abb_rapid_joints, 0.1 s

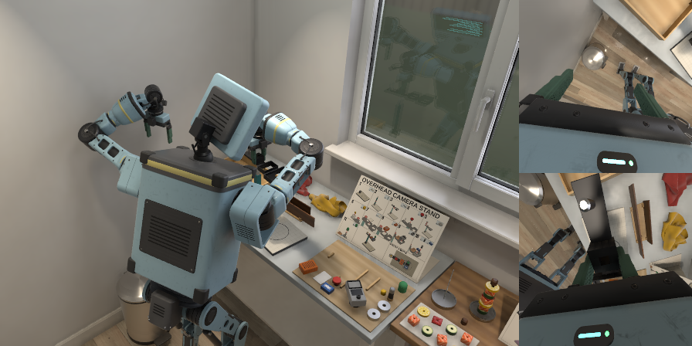R joints 125 13 -86 88 102 -98 12, 478 -14 335, 1 -1 -100, 90 -44 1, 40. L joints 161 82 -106 119 -68 115 -139, 333 420 405, 0 1 -100, 1 -100 -1, 110. Torso joints 446. Base. Camera -996 -820 1370, 73 40 -55, 48 -88 0
T_ROB_R: MoveAbsJ [124.8,13.3,-86.0,87.8,101.9,-97.8,11.9], vmax, fine, tool0;
T_ROB_R: g_MoveTo 39.8;
T_ROB_L: MoveAbsJ [160.7,81.8,-105.7,118.7,-67.8,115.1,-138.8], vmax, fine, tool0;
T_ROB_L: g_MoveTo 110.0;
Set_torso [445.9];
Set_base [0.0,0.0,0.0];

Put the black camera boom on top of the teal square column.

T_ROB_R: MoveAbsJ [124.7,13.0,-85.9,87.1,102.6,-98.4,11.9], vmax, fine, tool0;
T_ROB_R: g_MoveTo 29.8;
